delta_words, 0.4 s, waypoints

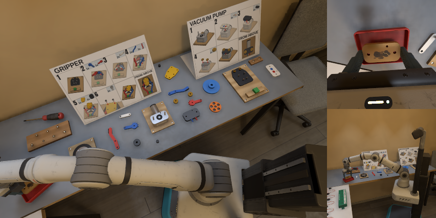R -566 799 94, 0 100 0, 69 0 72, 81. Base. Camera 1651, -3 88 47, 100 3 0

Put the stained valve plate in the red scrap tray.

R right 2 down 32 away 3 close 9 B500500500
